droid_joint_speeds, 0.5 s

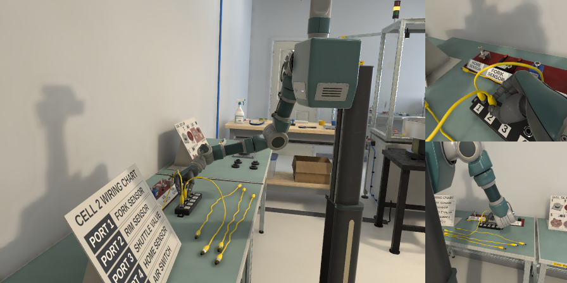R joints 5 23 -7 73 78 -50 -15, 501 -145 63, -9 72 -69, 100 9 -4, 1, tips 15 36 124, 16 60 125, 6 45 62, -10 44 55, -22 43 50. Torso joints 915. Base. Camera 459 1193 535, -5 -98 -18, -100 4 3

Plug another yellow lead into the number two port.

[0.01, -0.01, 0.00, -0.04, 0.01, 0.00, -0.03, 1.00, 0.003, 0.021, -0.012, 0.005, -0.018, -0.011, 0.000, 0.000, 0.000, 0.000, 0.000, 0.000, -0.001, -0.002, 0.002, 0.000, 0.000, 0.000, 0.000]
